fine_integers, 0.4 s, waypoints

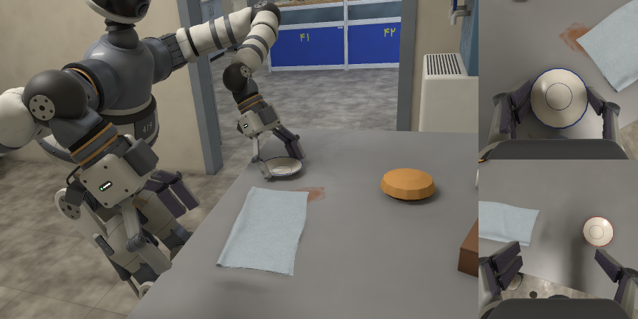R 425 -431 131, 46 14 -88, 28 -96 0, 120. L 432 18 19, 47 -20 -86, -46 -88 -5, 94. Camera 705 -815 446, -38 83 -42, 92 36 -12
42497,-43132,13099,-29462,-4194,-7555,12000,43188,1812,1868,28620,-7262,8015,9357

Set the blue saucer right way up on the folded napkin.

42498,-43132,13100,-29463,-4193,-7552,12000,43184,1811,2515,28624,-7258,8015,8998
